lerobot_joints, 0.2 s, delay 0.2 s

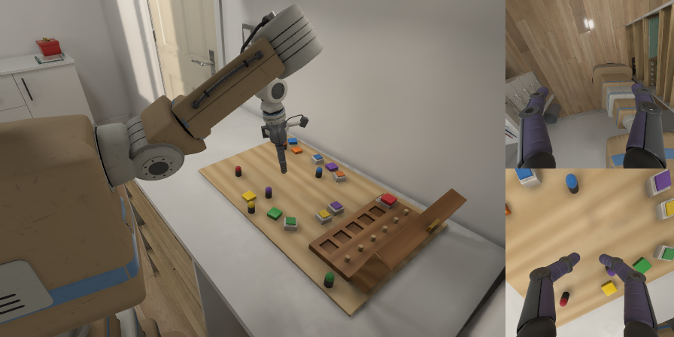R joints 18 125 -39 113 -65 15 -59, 171 -627 84, -7 -17 -98, -94 35 0, 29, tips 0 -23 146, 0 22 146. L joints 143 9 -146 68 -73 62 -139, 454 279 249, 0 0 -100, 0 -100 0, 126, tips 0 75 146, 0 -74 147. Torso joints 466. Base. Camera -452 -269 577, 75 -32 -58, -40 -92 -1
{"right_j1.pos": 18.2, "right_j2.pos": 125.4, "right_j3.pos": -39.1, "right_j4.pos": 112.9, "right_j5.pos": -65.0, "right_j6.pos": 15.2, "right_j7.pos": -59.1, "right_grip.pos": 23, "right_thumb_x.pos": 0.0, "right_thumb_y.pos": -23.4, "right_thumb_z.pos": 146.4, "right_index_x.pos": 0.0, "right_index_y.pos": 22.4, "right_index_z.pos": 146.4, "left_j1.pos": 143.2, "left_j2.pos": 9.4, "left_j3.pos": -146.4, "left_j4.pos": 68.5, "left_j5.pos": -73.5, "left_j6.pos": 61.8, "left_j7.pos": -138.5, "left_grip.pos": 100, "left_thumb_x.pos": 0.0, "left_thumb_y.pos": 74.6, "left_thumb_z.pos": 146.0, "left_index_x.pos": 0.0, "left_index_y.pos": -74.0, "left_index_z.pos": 146.6, "t1.pos": 465.6, "forward.pos": 0.0, "left.pos": 0.0, "turn_left.pos": 0.0}

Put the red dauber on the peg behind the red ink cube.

{"right_j1.pos": -9.0, "right_j2.pos": 125.2, "right_j3.pos": -6.3, "right_j4.pos": 115.8, "right_j5.pos": -67.2, "right_j6.pos": 18.5, "right_j7.pos": -26.9, "right_grip.pos": 23, "right_thumb_x.pos": 0.0, "right_thumb_y.pos": -23.6, "right_thumb_z.pos": 146.4, "right_index_x.pos": 0.0, "right_index_y.pos": 22.7, "right_index_z.pos": 146.5, "left_j1.pos": 143.3, "left_j2.pos": 9.4, "left_j3.pos": -146.5, "left_j4.pos": 68.5, "left_j5.pos": -73.6, "left_j6.pos": 62.0, "left_j7.pos": -138.7, "left_grip.pos": 100, "left_thumb_x.pos": 0.0, "left_thumb_y.pos": 74.6, "left_thumb_z.pos": 146.0, "left_index_x.pos": 0.0, "left_index_y.pos": -74.0, "left_index_z.pos": 146.6, "t1.pos": 464.7, "forward.pos": 0.0, "left.pos": -0.1, "turn_left.pos": 0.0}
